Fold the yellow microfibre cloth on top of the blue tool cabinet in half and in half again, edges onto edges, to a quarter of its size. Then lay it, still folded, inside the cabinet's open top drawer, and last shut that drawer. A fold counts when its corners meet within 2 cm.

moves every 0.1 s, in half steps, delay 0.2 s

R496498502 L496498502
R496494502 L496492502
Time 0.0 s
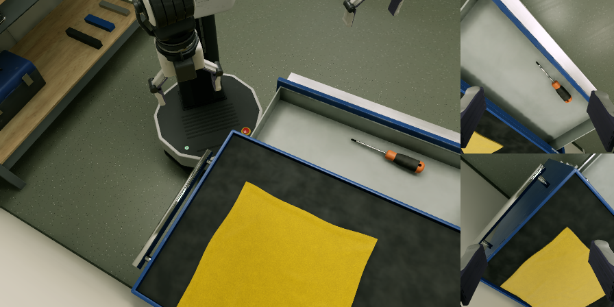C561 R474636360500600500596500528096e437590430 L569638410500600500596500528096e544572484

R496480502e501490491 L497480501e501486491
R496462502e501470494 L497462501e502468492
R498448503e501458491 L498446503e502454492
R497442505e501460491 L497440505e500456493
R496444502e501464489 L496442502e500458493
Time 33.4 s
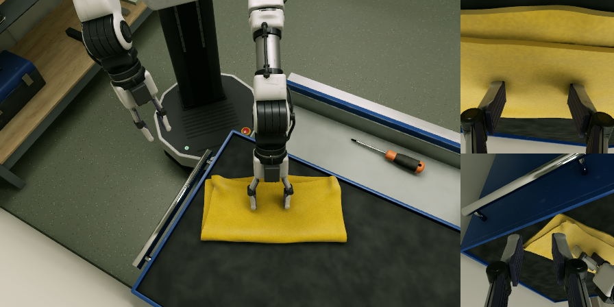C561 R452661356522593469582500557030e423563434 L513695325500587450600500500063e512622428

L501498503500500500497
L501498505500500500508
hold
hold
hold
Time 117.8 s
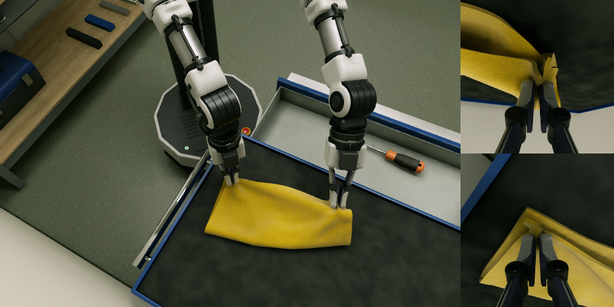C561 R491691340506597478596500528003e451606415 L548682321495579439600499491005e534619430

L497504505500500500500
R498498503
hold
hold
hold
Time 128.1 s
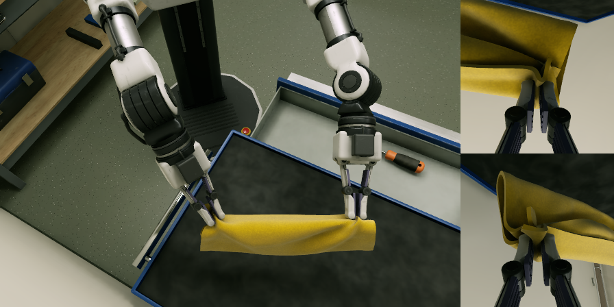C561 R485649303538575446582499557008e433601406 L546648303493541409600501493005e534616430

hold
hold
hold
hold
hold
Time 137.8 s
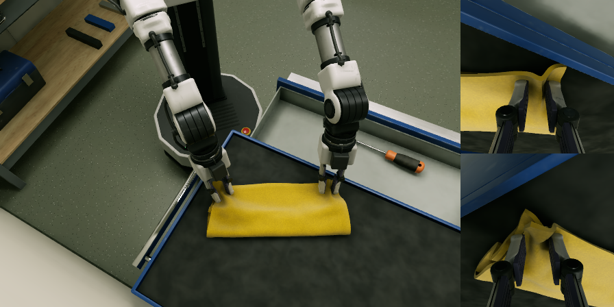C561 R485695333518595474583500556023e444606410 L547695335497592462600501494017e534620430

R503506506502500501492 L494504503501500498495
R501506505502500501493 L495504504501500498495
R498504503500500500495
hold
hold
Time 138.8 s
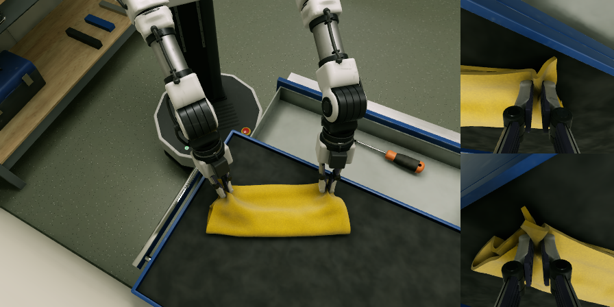C561 R487691333518594473583500556008e445604412 L546691334497593463600501494007e533618430

R499416506496498495500 L496416502
R499412495496500495500 L497412494493502500500
R499408486494500494500 L497408485485502503500
R498404476493500496500 L498404476478500501500
R496410467491500495500 L496412470476500502500
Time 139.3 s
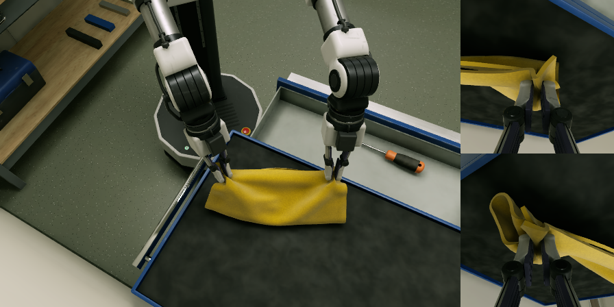C561 R487671334522592469582500557008e444592418 L546670333497592460600501494007e532610432

R493432448485500489500 L495434453463500504500
R492460429480500486500 L496460435450500506500
R492488417477500484500 L495488424444500505500
R493502415475500483500 L496504422442500504500
R493510415475500483500 L498512423442500504500
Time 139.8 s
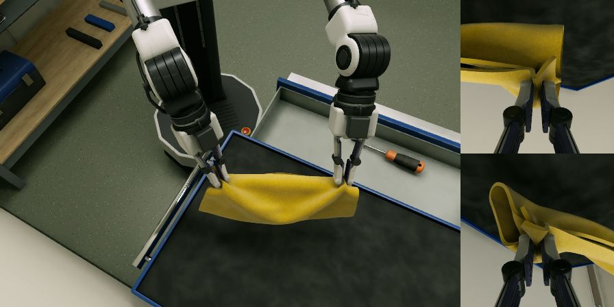C561 R486654322528587459582500557008e439590416 L545654321494576435600502493007e532605434

R495508421475500483500 L500512428445498503500
R494508439480500486500 L501510445457498503500
R496506459484500491500 L499506465468500503500
R497502482 L498502487481500501500
hold
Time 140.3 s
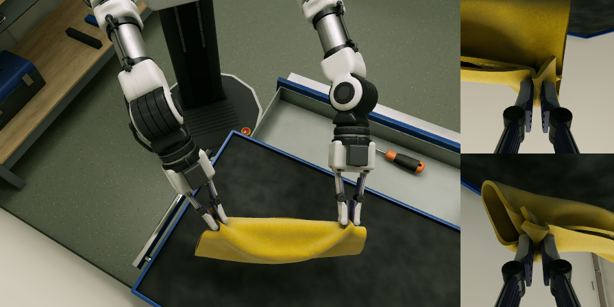C561 R486656302538575446582499557008e434603406 L545657302493543410600502493007e534621429

hold
L498498512
hold
hold
hold
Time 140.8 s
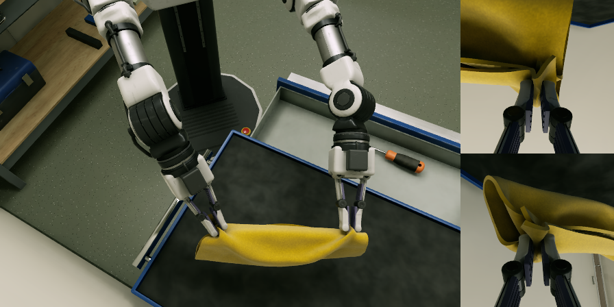C561 R486656300539573443582500557008e434606404 L545657300493538408600502493007e534629428

hold
R496498507
R495498509
R497498510
hold
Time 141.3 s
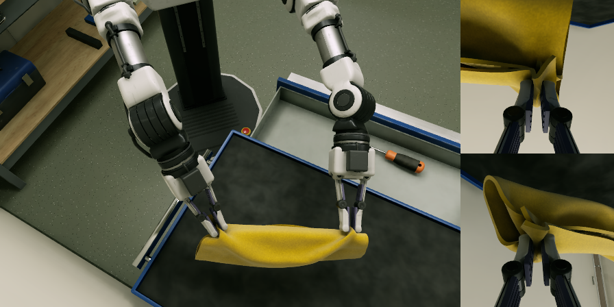C561 R485656300539573443582500557008e434606404 L545657300493538408600502493007e534629428

hold
hold
hold
hold
hold
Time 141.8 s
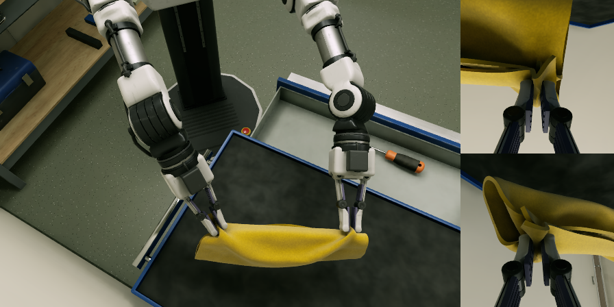C561 R485656301539573443582500557008e434605405 L545657300493538408600502493007e534630428

hold
hold
hold
hold
hold
hold
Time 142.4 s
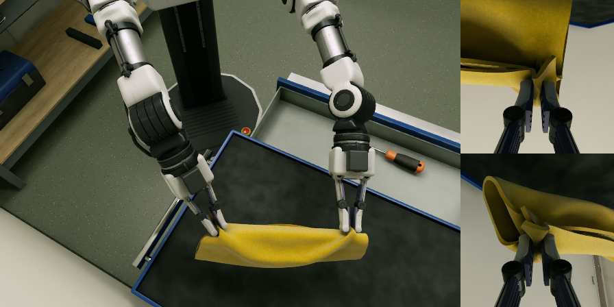C561 R485656301539573443582500557008e434605405 L545657300493538408600502493007e534630428

R496512511498500499500 L496512519505498499500
R497526517 L497526526511498497500
R499542522499500497500 L496540532516496493500
R499550525 L498550536519496490500
R499558525502502501500 L497556533520496493500
R499558522503502502500 L498558531518498497500
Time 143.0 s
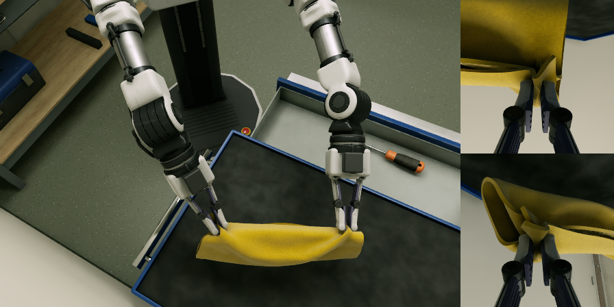C561 R485662303540572443582500557008e434603406 L545663303496545411600499495007e533625429

R499546518505500503500 L498546524512500500500
R499530513 L499532518509500501500
R499514511 L499514513
hold
L499496511
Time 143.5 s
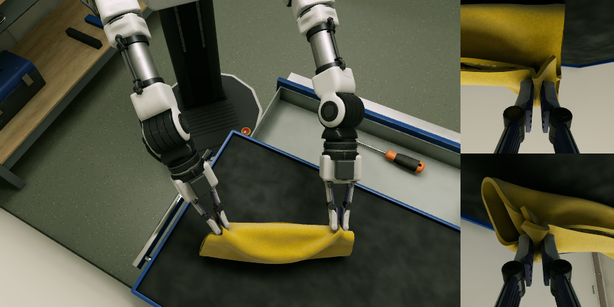C561 R486674307538574445583499556008e435605406 L545675306498556417600498495007e532625428

hold
hold
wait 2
R499498502 L499498511
hold
hold
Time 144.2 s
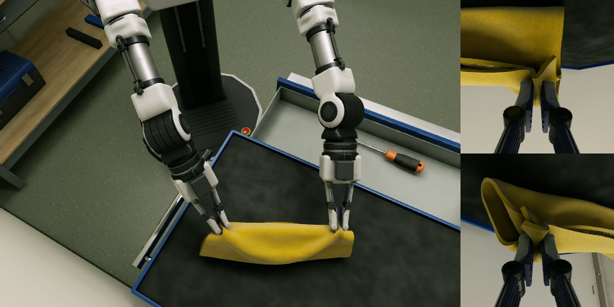C561 R486674307538574445583499557008e436605406 L545675307498556417600498496007e532625428

hold
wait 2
R498498520506500506500 L499498522510500499500
R500498537513500510500 L498498536523500497500
R501498554520500514500 L498496552535500495500
R504500562523500516500 L499498562542498494500
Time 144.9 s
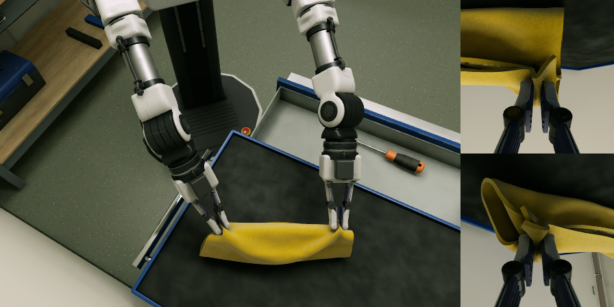C561 R486675307538575446583500556008e436605406 L545675308498558418600497495007e532624429

R503504566524500518500 L501502567546498496500
R503508566524500518500 L502506568544500500500
R502510565523500516500 L502510568540502502500
R503512564523500513500 L502512565535502504500
R502510552517500510500 L500510553528500504500
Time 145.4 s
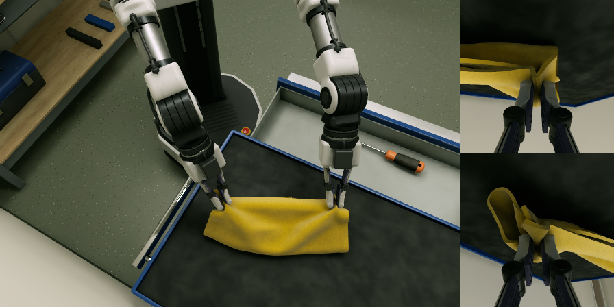C561 R486675321526588460583501556008e440599411 L545675320500581441600496495007e531617430

R501508538512500507500 L499508541520500505500
R500504521507498504500
L498502512
hold
hold
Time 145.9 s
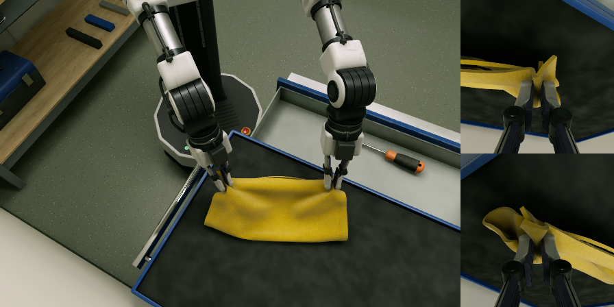C561 R487678332519594471583500556008e444597414 L546678330497591459600501494007e533616430

hold
hold
hold
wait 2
R497506510 L498506512503500499500
R499514518502500501500 L498514520
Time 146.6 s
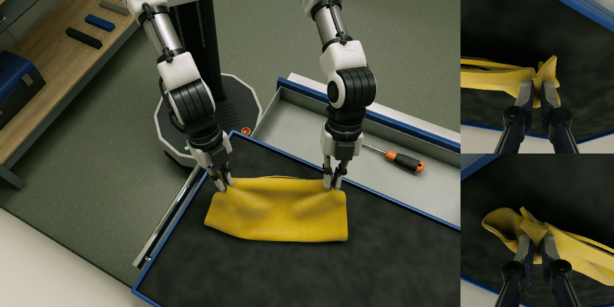C561 R487678332519594472582500557008e444598414 L546678330497591459600501494007e533616430

R498522527502500504500 L497522529505500499500
R501526531504500505500 L499526534505500499500
R499532530 L498532531
R499534525 L498534527
R499528518 L498528520
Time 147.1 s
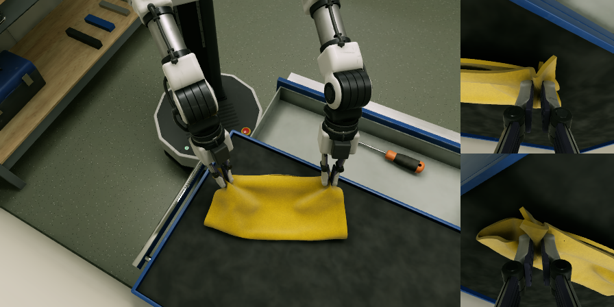C561 R488683336517595474582501557008e445597415 L546683335498593462600500494007e532612431

R499518513 L498518515
R498508508 L499508509
hold
L498498503
hold
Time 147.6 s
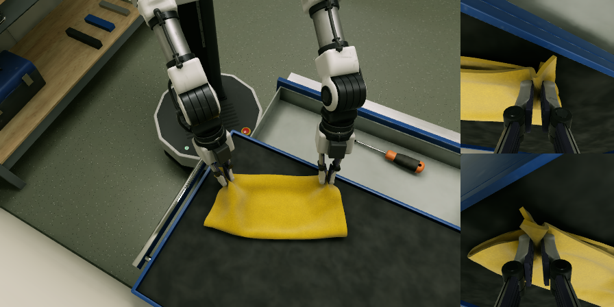C561 R488689339517595474582501557008e447598416 L546689338498593462600500494007e532610432

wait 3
L499498502
hold
hold
L498496503
hold
hold
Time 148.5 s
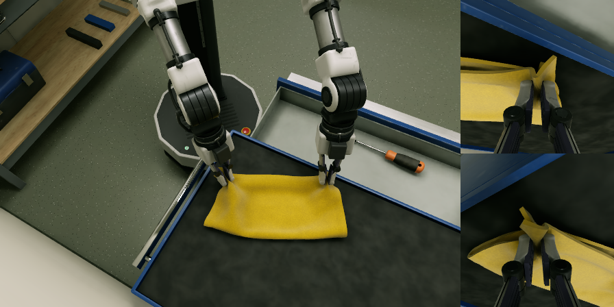C561 R488689339517595474582501557008e447598416 L546689338498593463600500494007e532611432

hold
R499502502 L497502501
R500506500501500498500 L497506501
R499510497 L497510498
R498512492 L499510495
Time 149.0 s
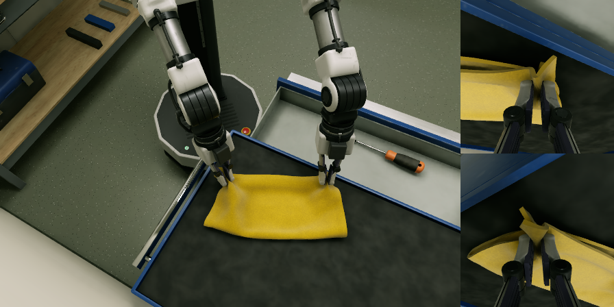C561 R488689339517595474582501557008e447598416 L546689338498593463600500494007e532611432

R497510489 L499510490
R498508487 L499510490
R499506490 L498504492
R499502495 L498502496
hold
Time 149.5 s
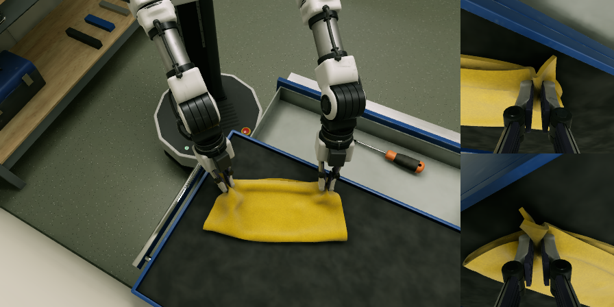C561 R488692336518595475582500557008e446602413 L546692335498593463600500494007e532617430

L498498503
R498498503
hold
hold
hold
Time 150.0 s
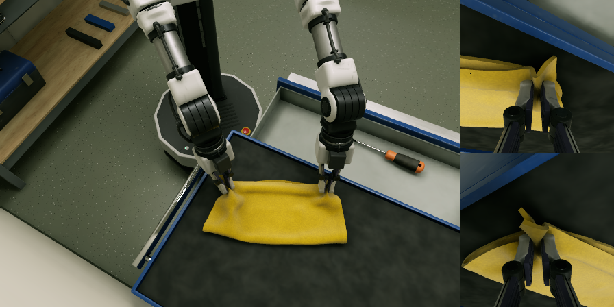C561 R488692336518595474582500557008e446603413 L546692334498593463600500494007e532619430

L497498505
R498500503 L496500507
R500504504 L495504509
R500508504 L496508507
R498510503 L497510505
R498510503 L499510506
R498512503 L499510506
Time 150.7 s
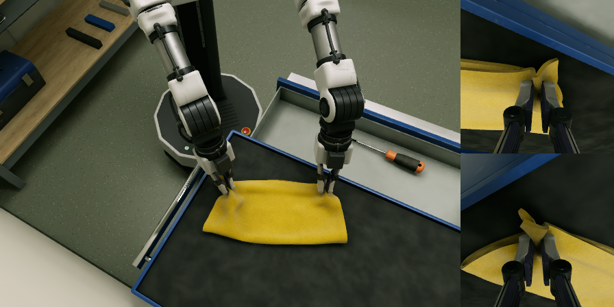C561 R488693336518595474582500557008e446604413 L545693334498593462600500494007e532619430

R498514503 L497510505
R498498503 L498498503
hold
hold
hold
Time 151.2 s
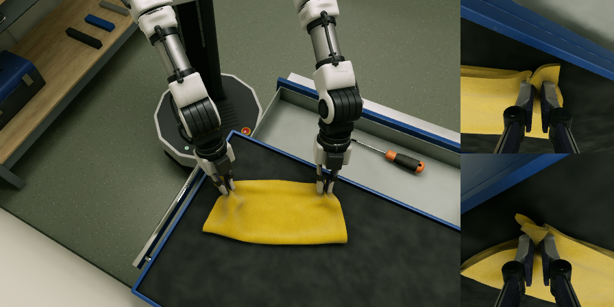C561 R488694336518595474582500557008e446604412 L545694335498593462600500494007e532620429

hold
hold
R494502499502500501511 L502500504500500500509
R490502497502500501523 L507500504501500498519
R487502495 L510502503
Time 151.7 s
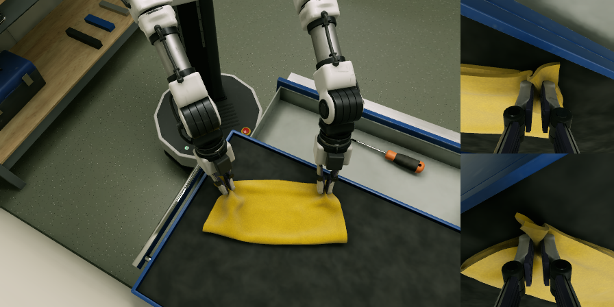C561 R488694336518595474582500557009e446604412 L545694334498593463600500494007e532620429

R487500495500500500513 L510502503500500500510
R487500495 L509502505
R489500496 L509502505
hold
R496496502 L502498504
